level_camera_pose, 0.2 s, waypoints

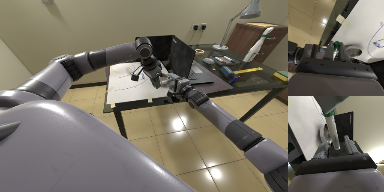R 148 331 483, -36 14 92, -6 -99 13, 54. L 65 325 432, 32 93 18, -50 1 87, 19. Camera 1184, 0 69 73, 100 0 0
R537583371464514592494401513054 L516581358532593518450501587019

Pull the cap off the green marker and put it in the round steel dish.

R537583371465514592494401513014 L516581358532593518450501587000
